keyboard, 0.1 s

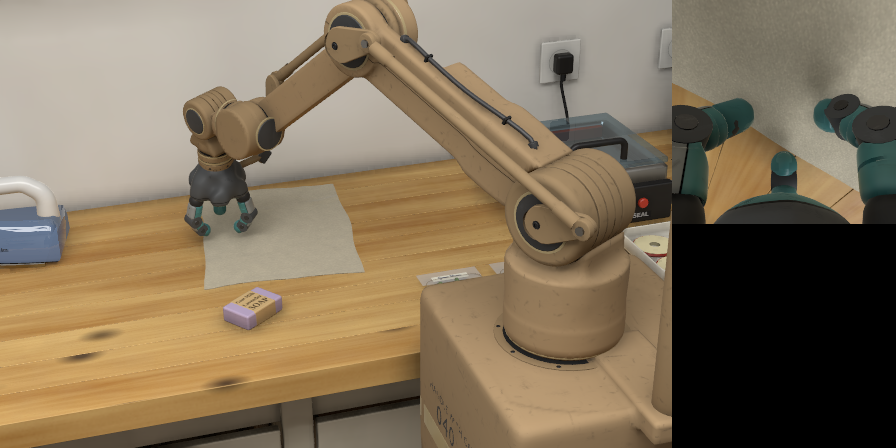R -233 850 1769, -3 98 21, 15 21 -97, 49, tips 0 -35 120, 30 17 120, -30 17 120. Camera 885, -2 44 90, 100 4 0

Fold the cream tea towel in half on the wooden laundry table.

> f3 x1
